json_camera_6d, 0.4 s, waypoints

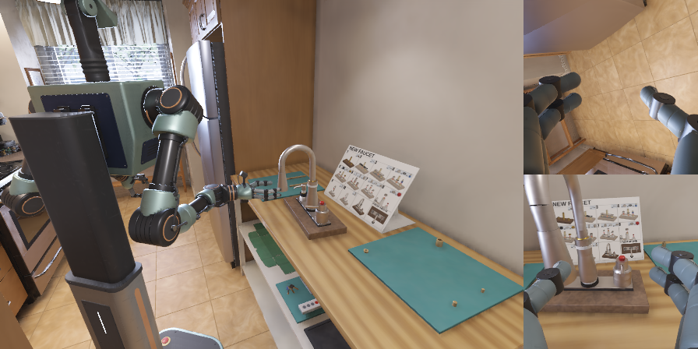R 44 52 998, 96 -11 26, 28 33 -90, 81, tips 0 -49 145, 12 48 147, -12 48 147. L -631 76 1332, 19 44 88, -8 90 -43, 60, tips 0 39 145, 12 -38 146, -12 -38 146. Base. Camera 1498, -5 -93 -37
{"right": {"position": [0.044, 0.052, 0.998], "rotation": [-0.012, -0.937, -0.349, 0.282, 0.332, -0.900], "gripper": 0.081, "thumb": [0.000, -0.049, 0.145], "index": [0.012, 0.048, 0.147], "middle": [-0.012, 0.048, 0.147]}, "left": {"position": [-0.631, 0.076, 1.332], "rotation": [0.978, -0.013, -0.207, -0.079, 0.898, -0.434], "gripper": 0.060, "thumb": [0.000, 0.039, 0.145], "index": [0.012, -0.038, 0.146], "middle": [-0.012, -0.038, 0.146]}, "base": [0.000, 0.000, 0.000]}

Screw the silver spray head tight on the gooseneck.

{"right": {"position": [0.058, 0.074, 0.945], "rotation": [-0.010, -0.935, -0.354, 0.116, 0.351, -0.929], "gripper": 0.086, "thumb": [0.000, -0.051, 0.145], "index": [0.012, 0.051, 0.147], "middle": [-0.012, 0.051, 0.147]}, "left": {"position": [-0.631, 0.076, 1.332], "rotation": [0.978, -0.012, -0.206, -0.080, 0.897, -0.434], "gripper": 0.060, "thumb": [0.000, 0.040, 0.145], "index": [0.012, -0.038, 0.146], "middle": [-0.012, -0.038, 0.146]}, "base": [0.000, 0.000, 0.000]}
